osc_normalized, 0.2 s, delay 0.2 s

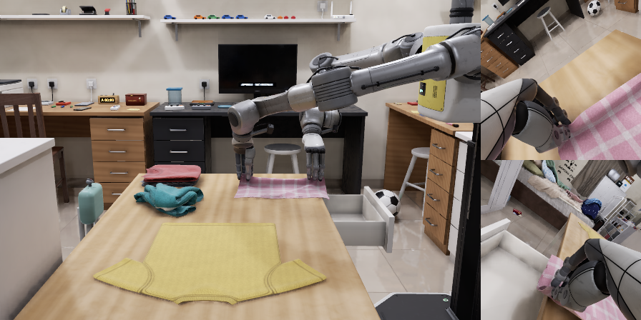R 457 -45 798, 1 19 -98, 4 98 19, 0, tips 18 47 133, 25 60 135, 7 59 134, -11 55 132. L 690 -40 796, -1 15 -99, -4 99 15, 0, tips 18 -46 133, 25 -59 135, 6 -58 135, -11 -54 131. Base. Camera 677 1481 1222, 2 -97 -24, -100 -2 0

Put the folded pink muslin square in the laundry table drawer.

[-0.002, -0.055, -0.031, 0.049, 0.000, 0.001, 0.99, 0.000, 0.000, 0.000, 0.004, -0.008, 0.000, 0.000, 0.000, 0.000, 0.000, 0.000, 0.000, -0.002, -0.055, -0.026, 0.038, 0.001, 0.001, 1.00, 0.000, 0.000, 0.000, 0.000, 0.000, 0.000, 0.000, 0.000, 0.000, 0.000, 0.000, 0.000, 0.000, 0.000, 0.000]
